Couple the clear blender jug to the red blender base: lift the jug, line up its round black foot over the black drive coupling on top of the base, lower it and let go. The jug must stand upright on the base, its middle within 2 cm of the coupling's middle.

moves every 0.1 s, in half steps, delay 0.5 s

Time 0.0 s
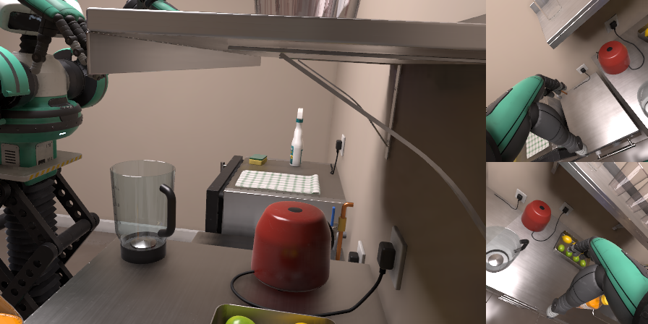C514 R424510434500600500599500485096t515488623i521606624m504606625r487607622l472604602e339517417 L456503519499600500401499516096t515512623i521394624m504394625r487393622l472396602e414471606

hold
R501504507500496497500t500506501i500494501m500494500r500494500l500496502
R501516513501492493500t500511501i500489501m500488500r500488500l500491504
R501532524502486487500t500511501i500488501m500488500r500488500
R502548534503480480500t500512500i500488500m500488500r500488500
R505558545505476476500i500494500m500493500r500494500l501495503
R505564548506474472500t500512500i500495500m500497500r500495500l501494503
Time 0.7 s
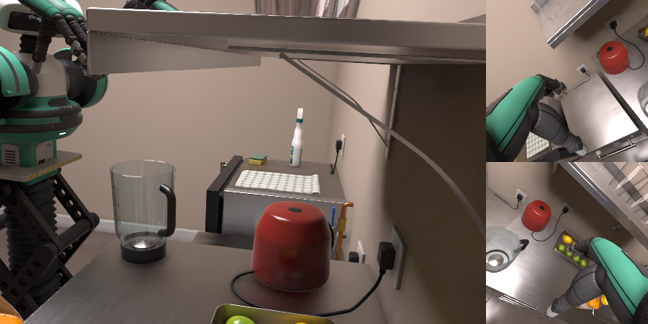C514 R424510435500600500599500485096t515488623i521605624m504606625r487606622l472604602e339517417 L456503519500600500401500516096t515512623i521394624m504394625r487393622l472396602e414471607

R506568550506472472500t500502500i500499500m500498500r500498500l500492502
R508570548506472472500t500504500i500498500r500496500l500494501
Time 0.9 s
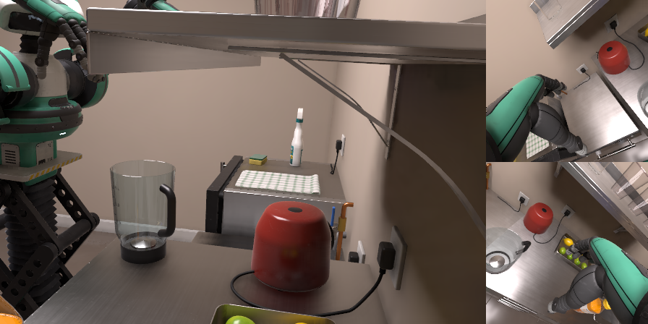C514 R424513436503600500599497488086t515496624i521596626m504598625r487598622l472598605e334514419 L456503519499600500401499516096t515512623i521394624m504394625r487393622l472396602e414471606

R509570550505472473500t501520498i500489499m500493499
R509570550505472473500t500501500i500498500m500497500
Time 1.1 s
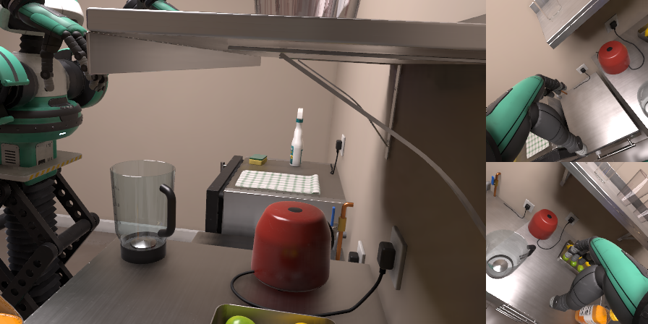C514 R425518440510600501599490497072t515503624i521589626m504591625r488591622l472595606e325511421 L456503519499600500401499516096t515512623i521394624m504394625r487393622l472396602e414471606

R508570548505472473500t500506500i500495500m500496500r500499500
R507568547506472475500t499489500i500504500m500500501
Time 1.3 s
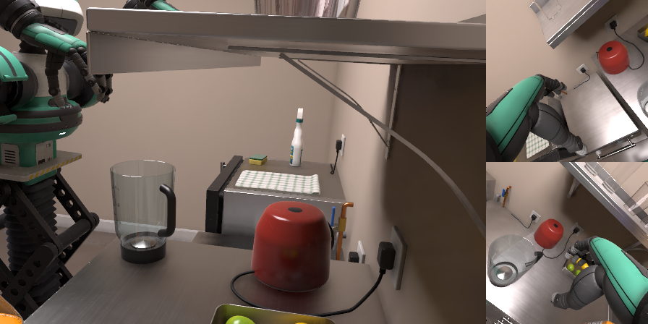C514 R426525446519598505598481506065t515509624i521588626m504589625r488589622l473591608e317511425 L456503519499600500401499516096t515512623i521394624m504394625r487393622l472396602e414471606

R507562541503476477500t500493500i500502500
R507554535503480480500m500501500
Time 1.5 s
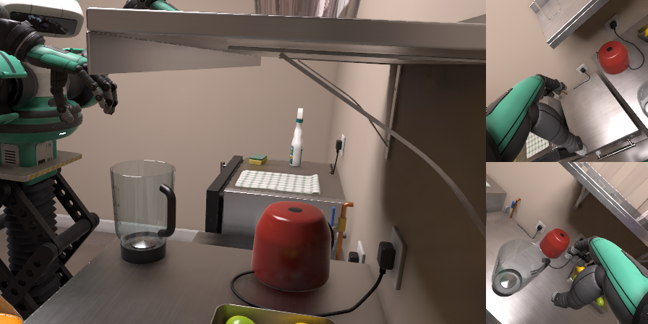C514 R427530450525596508596474513064t515509624i521587626m504588625r488587622l472587609e311512428 L456503519499600500401499516096t515512623i521394624m504394625r487393622l472396602e414471606

R504542527503484486500
R504528521502488490500
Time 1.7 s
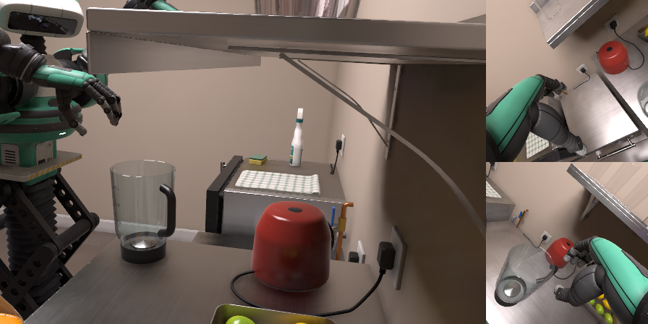C514 R428539456535593514590463524051t515517624i521582625m504584625r488586622l472587609e308514429 L456503519499600500401499516096t515512623i521394624m504394625r487393622l472396602e414471606

R501516513500492494500
R500508506
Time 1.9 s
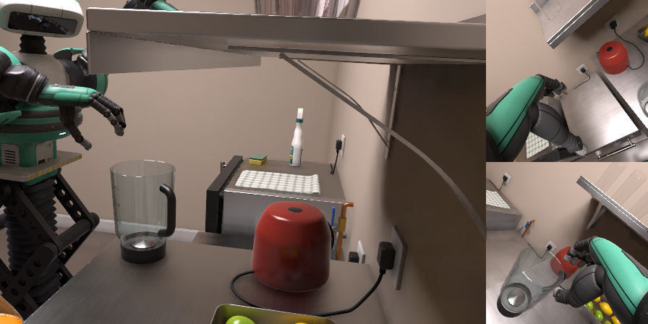C514 R429546462541589520583454532055t515514624i521582625m504584626r488585622l472587609e307517429 L456503519499600500401499516096t515512623i521394624m504394625r487393622l472396602e414471606

hold
hold
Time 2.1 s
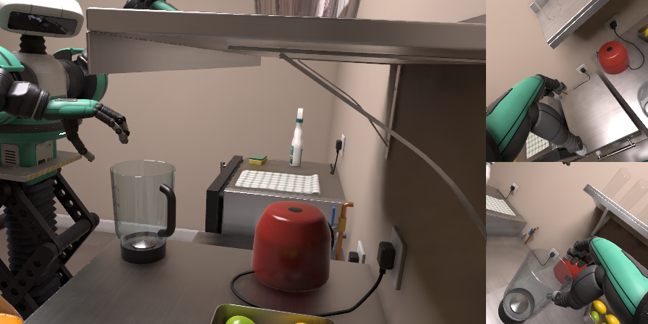C514 R430551465546586523577448537060t515510624i521584625m504584626r488585622l472587609e307520429 L456503519499600500401499516096t515512623i521394624m504394625r487393622l472396602e414471606

R500500500t500504500i500497500m500497500r500497500l500496500
R500504503t500509500i500491500m500491500r500491500l500490500
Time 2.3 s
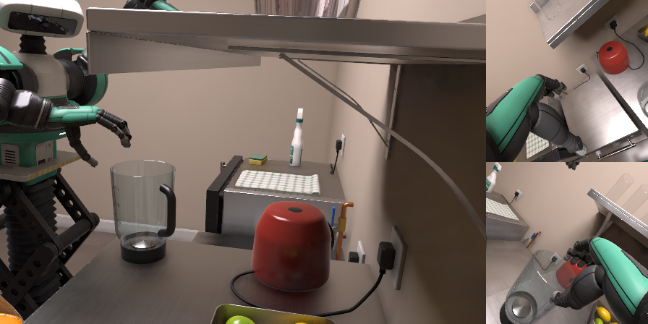C514 R430553467548584525574446539060t515509624i521584625m504584625r488585622l472587609e308523428 L456503519499600500401499516096t515512623i521394624m504394625r487393622l472396602e414471606

R501508504t500502500i500499500m500498500r500494500l500495500
R501510504t500512499i500495500m500497500r500494500l500496500
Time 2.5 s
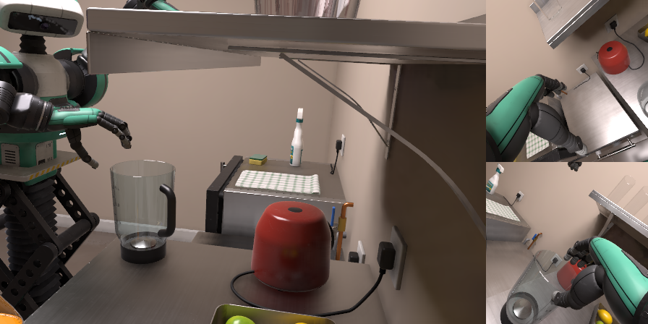C514 R430553467548584526574445540060t515509624i521584625m504584625r488585622l472587609e308524428 L456503519499600500401499516096t515512623i521394624m504394625r487393622l472396602e414471606

R501510504t500501500m500498500r500498500l500497500
R500512503t500504500i500495500m500495500r500495500l500496500
R499512504t500502500i500495500m500495500
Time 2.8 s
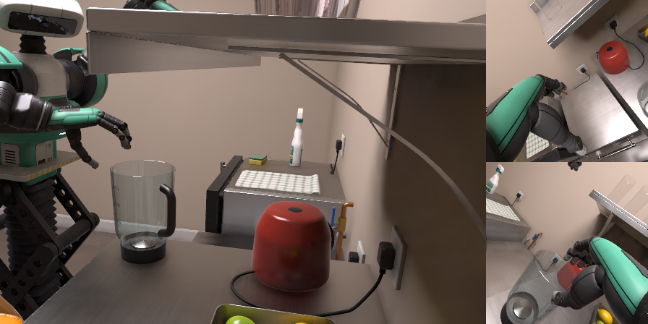C514 R430554467548584526574446540057t515511624i521582626m504583625r488583622l473584609e308524428 L456503519499600500401499516096t515512623i521394624m504394625r487393622l472396602e414471606

R500512503t500506499i500496499m500498499
R500512503t502522495i500488498m500495499
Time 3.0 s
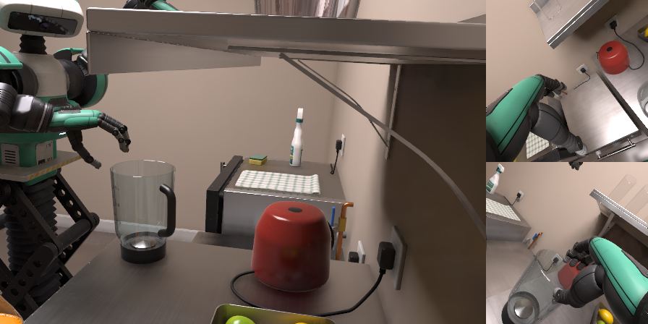C514 R430555468548584526574446540050t515515624i521579626m504580625r488578622l472579609e308524428 L456503519499600500401499516096t515512623i521394624m504394625r487393622l472396602e414471606

R500512500t500499500i500499500m500499500
R500512500t499494502i500503501m500499501
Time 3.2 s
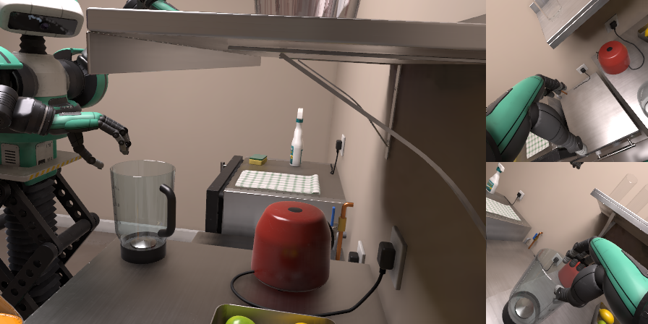C514 R431556468548584526574446540043t515519624i521576626m504578625r488576622l472577609e309524428 L456503519499600500401499516096t515512623i521394624m504394625r487393622l472396602e414471606

R500510500
R500510500t500496501i500502500
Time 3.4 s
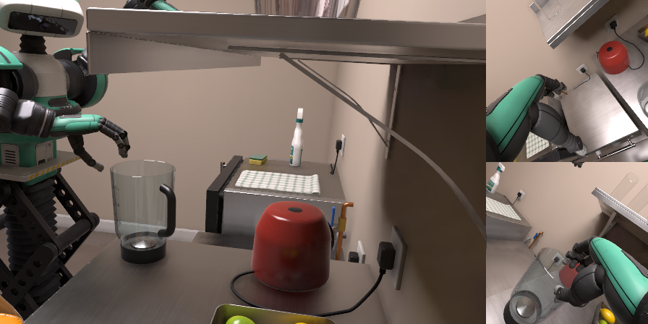C514 R430557469548584526574446540039t515520624i521573626m504575625r488573622l472575609e309524428 L456503519499600500401499516096t515512623i521394624m504394625r487393622l472396602e414471606

R500512500
R500512500
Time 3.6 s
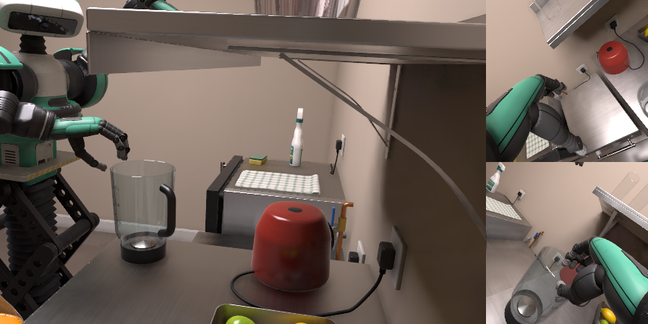C514 R431558469548584526574445540023t516532622i521567624m504572625r488573622l472575609e309524428 L456503519499600500401499516096t515512623i521394624m504394625r487393622l472396602e414471606

R500512500
R499512499
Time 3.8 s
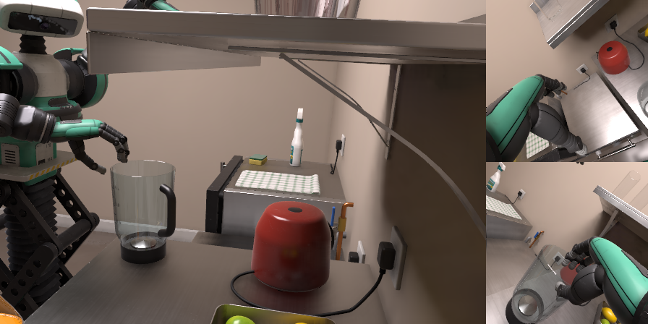C514 R431560469548584526574446540034t515523624i521571625m504573625r488573622l472575609e309524428 L456503519499600500401499516096t515512623i521394624m504394625r487393622l472396602e414471606

R500512500
R500510500
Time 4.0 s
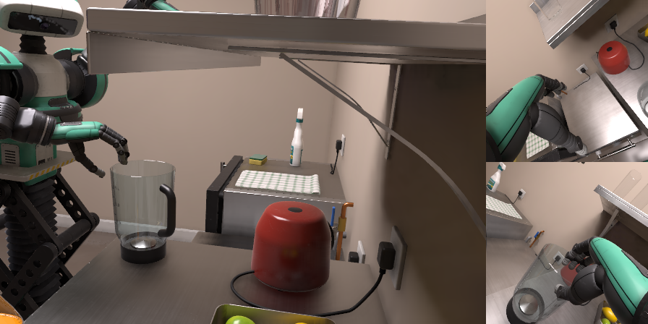C514 R431560469548584526574446540036t515521625i521572626m504573626r488573622l472575609e309524428 L456503519499600500401499516096t515512623i521394624m504394625r487393622l472396602e414471606

R500512500
R499512499
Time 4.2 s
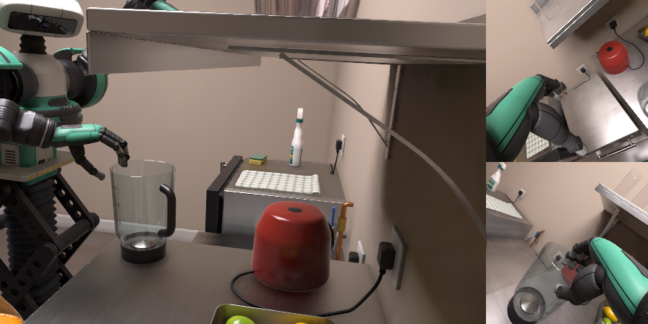C514 R431562469548584526574445540036t515521625i521572625m504573626r488573622l472575609e309525427 L456503519499600500401499516096t515512623i521394624m504394625r487393622l472396602e414471606

R500510500
R500506500
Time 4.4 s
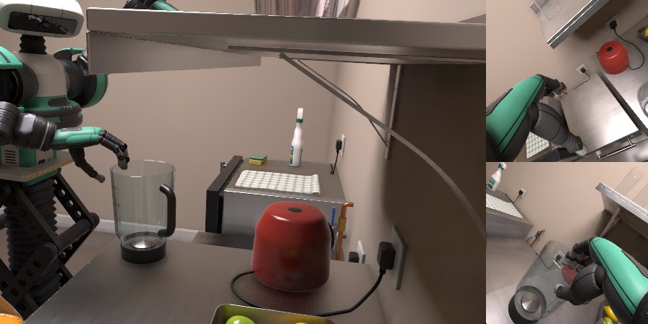C514 R431563469548584526574445540036t515521625i521572625m504573626r488573622l472575609e309525427 L456503519499600500401499516096t515512623i521394624m504394625r487393622l472396602e414471606

hold
hold
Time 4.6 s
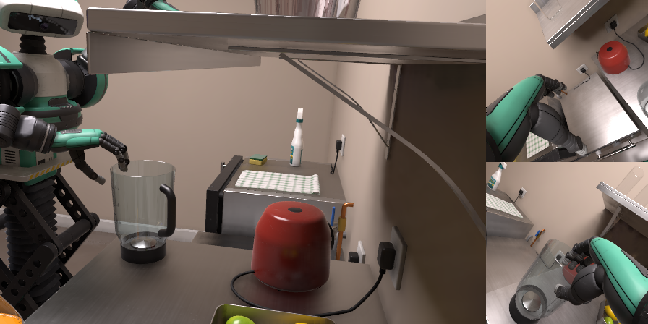C514 R431564469548584526574445540036t515521625i521572625m504573626r488573622l472575609e310525427 L456503519499600500401499516096t515512623i521394624m504394625r487393622l472396602e414471606

R500510500t500502500i500499500m500498500r500499500l500498500
R500520503t500506500i500496500m500494500r500495500l500495500
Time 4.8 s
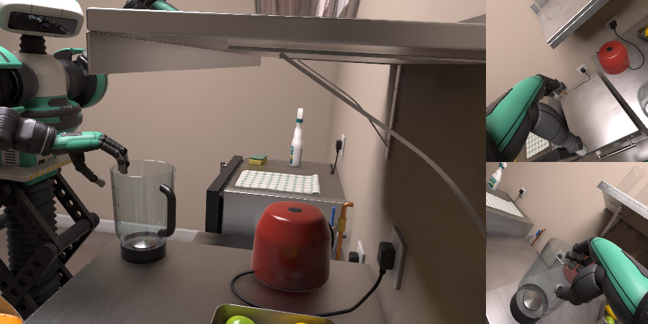C514 R431566469548584526574445540036t515521625i521572625m504573626r488573622l472575609e310526427 L456503519499600500401499516096t515512623i521394624m504394625r487393622l472396602e414471606

R500530503r500495500l500495500
R501534501t500506500i500496500m500494500r500495500l500495500
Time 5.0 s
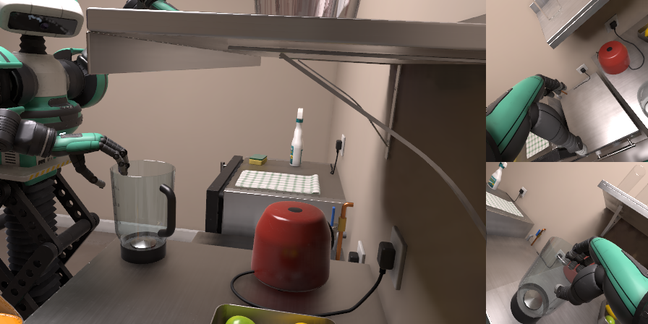C514 R431566469548584526574445540036t515521625i521572625m504573626r488573622l472575609e310526427 L456503519499600500401499516096t515512623i521394624m504394625r487393622l472396602e414471606

R501530501t500505500i500496500m500494500r500495500l500495500
R501524501t500505500i500496500m500494500r500495500l500499500
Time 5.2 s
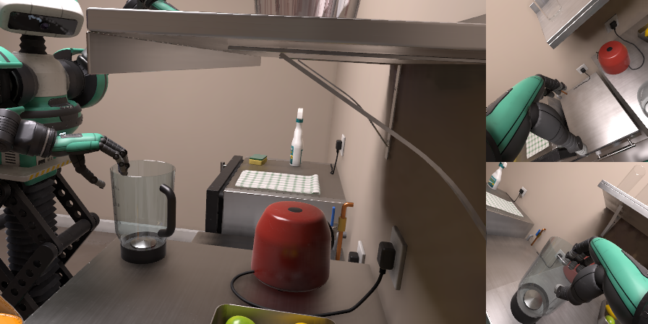C514 R431566469548584526574445540036t515521625i521572625m504573626r488573622l472575609e310526427 L456503519499600500401499516096t515512623i521394624m504394625r487393622l472396602e414471606

Rt500505499i500496500m500494499r500495500l500501500
Rt500505500i500501500m500494500r500495500
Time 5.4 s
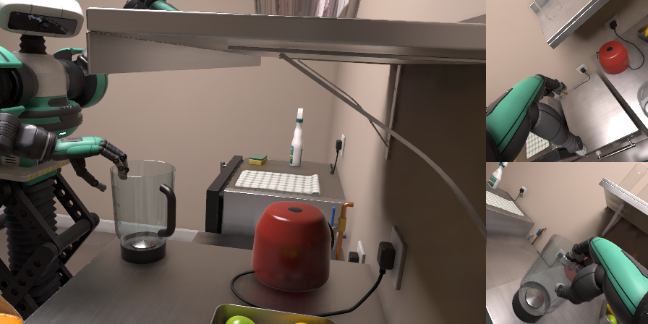C514 R431568469548584526574445540033t515523625i521571625m504570626r488571622l472573609e310526427 L456503519499600500401499516096t515512623i521394624m504394625r487393622l472396602e414471606

Rt499500500m500495500r500495500
Rm500495500r500495500
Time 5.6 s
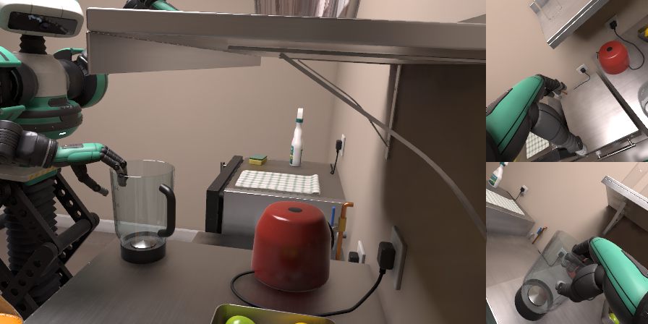C514 R431571469548584526573445540025t515527625i521568625m504566626r488568622l472571609e311528426 L456503519499600500401499516096t515512623i521394624m504394625r487393622l472396602e414471606

R500502500m500494500r500494500
Rt500502500m500499500r500497500
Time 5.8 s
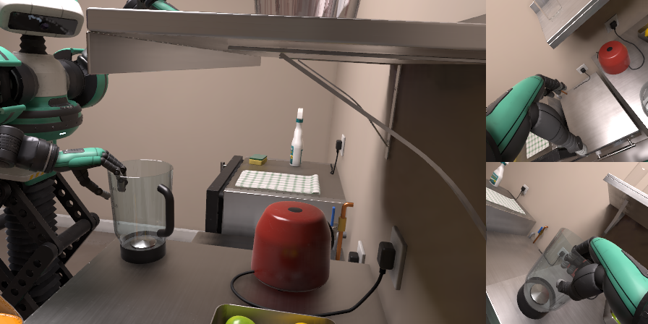C514 R431574469548584526573445540019t515530625i521566625m504562626r488565622l472569609e312528426 L456503519499600500401499516096t515512623i521394624m504394625r487393622l472396602e414471606

Rt502518495i500492498m500497498l500499500
Rt504532486i499483495m500494496l500498500
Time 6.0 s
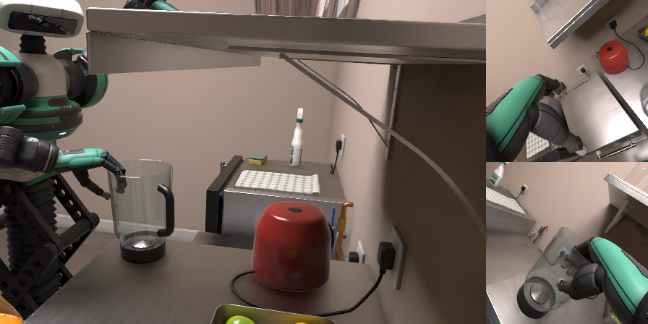C514 R431574469548584526573445540015t515532625i521565625m504559625r488562622l473570609e312528426 L456503519499600500401499516096t515512623i521394624m504394625r487393622l472396602e414471606

Rt505540478i499478492m501491494l500497500
Ri499483494l500496500
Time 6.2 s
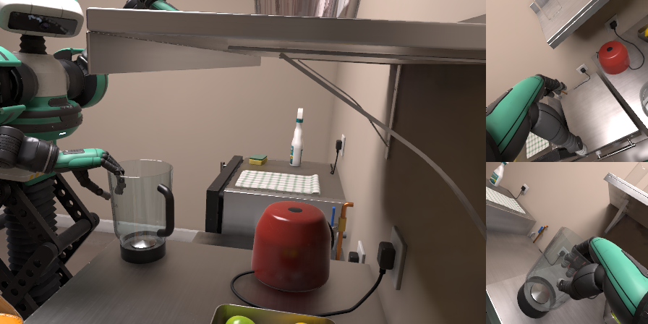C514 R431574469548584526574445540015t515532625i521567625m504555626r488558622l472571609e312528426 L456503519499600500401499516096t515512623i521394624m504394625r487393622l472396602e414471606

Rt505539478i500489496m501493496r500499500l500496500
R506496503t504536479i500493498m500491495l500496500
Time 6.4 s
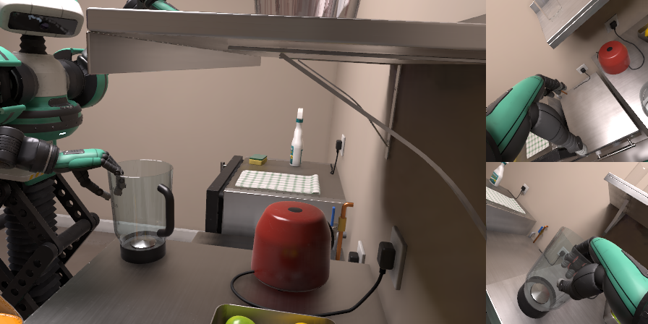C514 R431574469548584526573445540013t515532625i521567625m504553625r488555622l472571609e312528426 L456503519499600500401499516096t515512623i521394624m504394625r487393622l472396602e414471606

R506480503t503534481i500491497m500488494l500496500
R510464502r500499500
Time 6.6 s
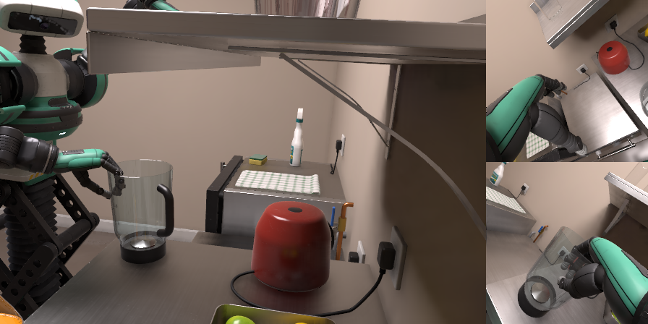C514 R431575469547584526574446540004t516536624i520560623m504550623r488555622l473571609e312528426 L456503519500600500401500516096t515512623i521394624m504394625r487393622l472396602e414471606

R520442500i500490497m499487493r500499500l500497500
R530424496501502493500 L497498503
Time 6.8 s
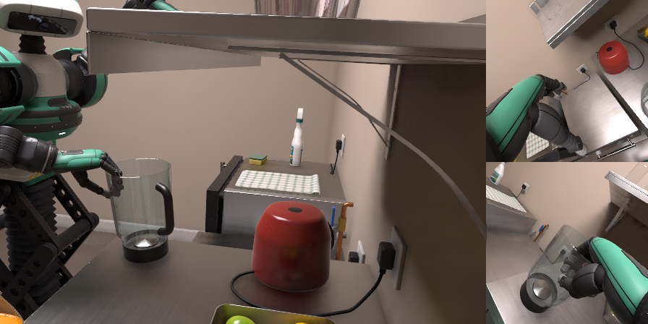C514 R431575469547585526574447540000t516540623i520556622m505551624r488555622l473568609e312528426 L456503519500600500401500516096t515512623i521394624m504394625r487393622l472396602e414471606

R550414491500504492500t500533481i500489496m498485491r501494497l501497499
R568412490502504490500
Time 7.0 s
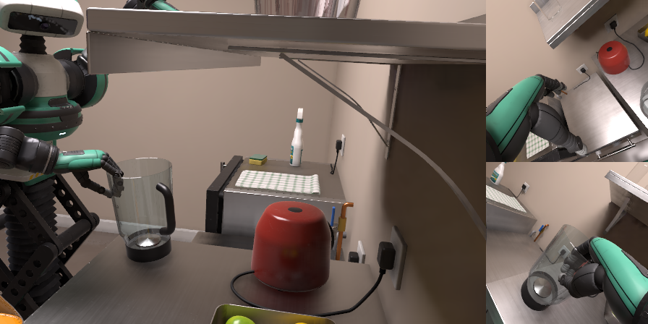C514 R431575469547585526574447540000t517540623i520556622m505551624r488554622l473567609e312528426 L456503519499600500401499516096t515512623i521394624m504394625r487393622l472396602e414471606

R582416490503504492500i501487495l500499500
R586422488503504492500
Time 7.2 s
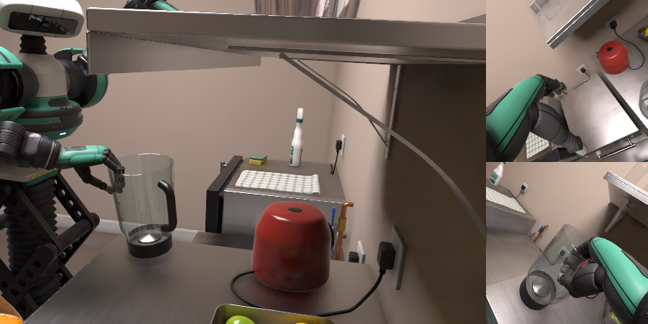C514 R432571469546585526575447540000t518541622i520555622m508551625r488554622l473565609e313526425 L456503519499600500401499516096t515512623i521394624m504394625r487393622l472396602e414471606

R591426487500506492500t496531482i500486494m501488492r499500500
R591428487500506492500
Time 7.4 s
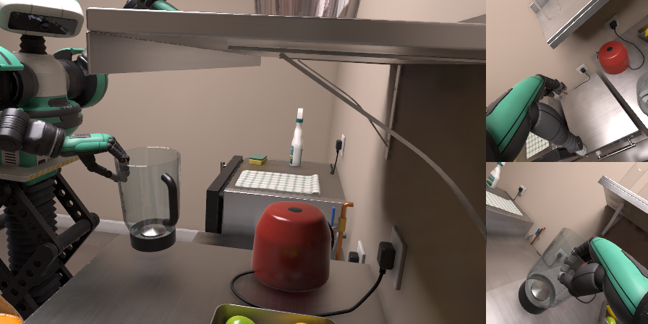C514 R436564468547584526575446539000t519543622i520557623m505551625r488553622l473563609e315524424 L456503519499600500401499516096t515512623i521394624m504394625r487393622l472396602e414471606

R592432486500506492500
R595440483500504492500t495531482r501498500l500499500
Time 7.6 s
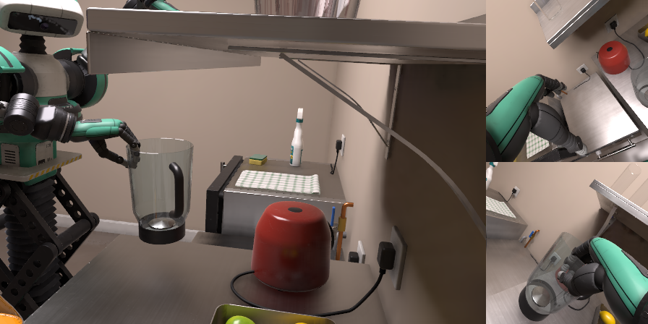C514 R443556467548584526574445538000t520543622i520557623m504549624r488550620l474562608e320522422 L456503519500600500401500516096t515512623i521394624m504394625r487393622l472396602e414471607

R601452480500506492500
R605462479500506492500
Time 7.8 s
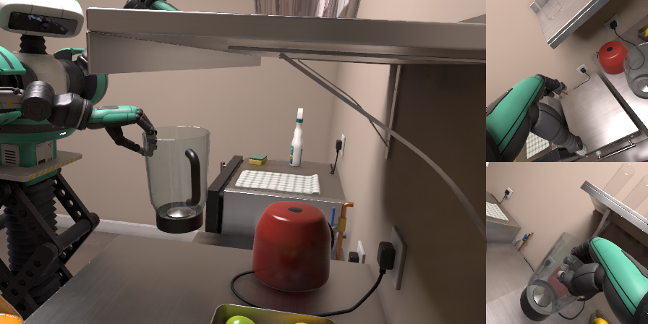C514 R450551466549583526575445537000t521543622i521557624m504549624r489549620l473562609e328522419 L456503519500600500401499516096t515512623i521394624m504394625r487393622l472396602e414471607

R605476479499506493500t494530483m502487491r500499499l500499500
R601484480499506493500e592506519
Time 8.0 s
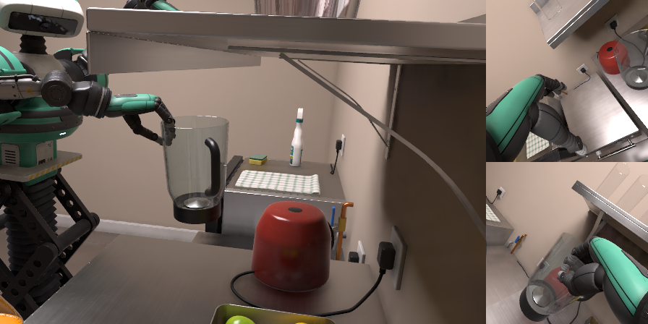C514 R462543464550583525575444535000t520543622i520557623m504549624r488550620l473562609e338523417 L456503519500600500401499516096t515512623i521394624m504394625r487393622l472396602e414471607

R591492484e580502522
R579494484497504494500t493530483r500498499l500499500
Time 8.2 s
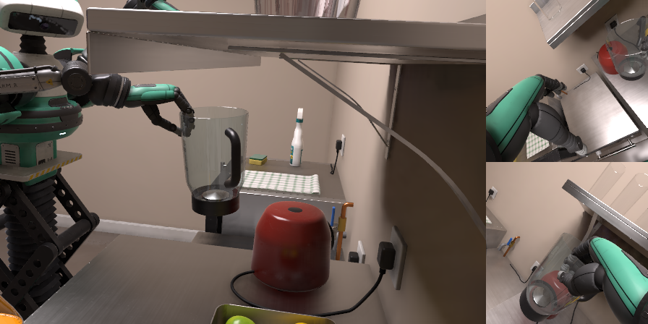C514 R472537462551582525575443534000t520543622i520557623m504549624r488550620l473561609e348525416 L456503519500600500401500516096t515512623i521394624m504394625r487393622l472396602e414471607

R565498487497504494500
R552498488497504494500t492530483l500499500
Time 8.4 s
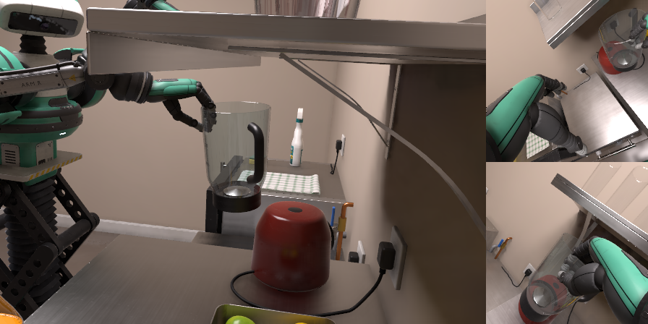C514 R480535461552582524575443532000t520543622i520557623m504549624r488549620l473561609e358526417 L456503519500600500401500516096t515512623i521394624m504394625r487393622l472396602e414471607

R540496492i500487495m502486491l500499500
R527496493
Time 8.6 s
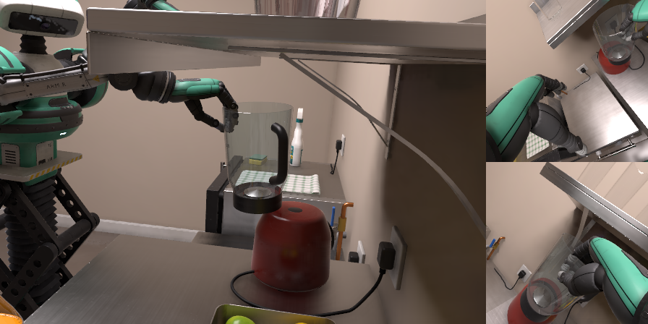C514 R491534459552582524576443531000t520543622i520557623m503549624r488549620l473561609e368527419 L456503519499600500401499516096t515512623i521394624m504394625r487393622l472396602e414471607

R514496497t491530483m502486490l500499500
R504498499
